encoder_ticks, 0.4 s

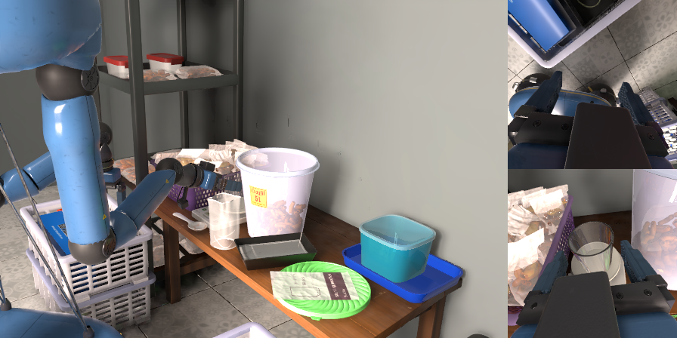R joints 15 -3 111 -28 -45 30, 569 -424 543, 75 -55 -37, -59 -81 -1, 89. L joints -39 23 91 0 -114 39, 453 -85 477, 0 0 -100, 0 -100 0, 94. Torso joints 262. Camera -823 -708 1082, 93 14 -33, 15 -99 2
2218,2018,3309,1725,1534,2384,89,1605,2306,3087,2048,751,2491,94,262

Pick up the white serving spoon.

2185,1965,3428,1717,1461,2377,89,1605,2306,3087,2048,751,2491,94,262
